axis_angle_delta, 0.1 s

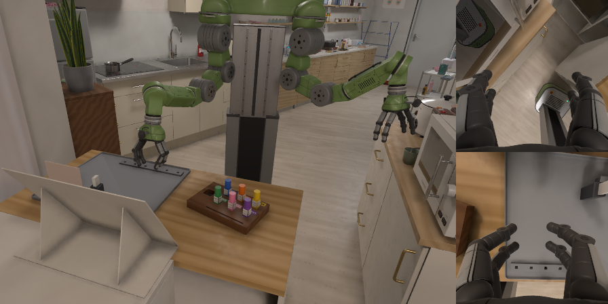R 486 -393 124, 19 -8 -98, -16 -99 5, 48, tips 18 -32 147, 18 32 147, -18 32 146, -18 -32 147. L 391 509 253, 15 15 -98, 46 -89 -6, 126, tips 18 74 147, 18 -74 147, -18 -74 147, -18 74 147. Base. Camera 1491 -75 672, -90 -3 -43, -5 100 4

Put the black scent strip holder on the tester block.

right position: 0.0 0.1 0.1; rotation: -0.08 -0.05 -1.00 0.1; gripper: 4.9; thumb: 0.0 -0.1 0.0; index: 0.0 0.0 0.0; middle: 0.0 0.0 0.0; ring: 0.0 0.0 0.0
left position: 0.0 0.2 -0.1; rotation: -1.00 0.04 -0.03 0.1
base: 0.0 -0.4 0.0
